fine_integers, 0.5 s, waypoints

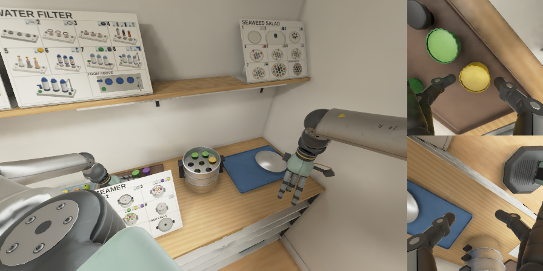R 618 -32 281, 0 0 -100, -100 -5 0, 62, tips 0 -41 145, 23 100 132, 0 39 146, -23 100 132. L 207 703 45, 17 1 -98, -98 -9 -17, 58, tips 0 39 145, 23 -102 129, 0 -37 146, -23 -101 131. Base. Head 36 35. Camera 126 55 768, 66 47 -58, 58 -81 0
61824,-3241,28116,-22735,21670,82,6160,0,-4060,14514,2303,9961,13186,0,3871,14624,-2303,9958,13188,20734,70276,4465,-22251,20266,-1789,5824,0,3864,14491,2303,-10243,12939,0,-3730,14645,-2303,-10087,13078,0,0,0,6212,6185

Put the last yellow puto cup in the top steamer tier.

61805,-3285,28046,-22712,21674,103,6243,0,-4053,14523,2303,10247,12902,0,3873,14627,-2303,10247,12902,20732,70229,3620,-22243,20235,-1787,5929,0,3960,14493,2303,-10243,12954,0,-3783,14648,-2303,-10177,12988,-2,10,-1,6191,6190
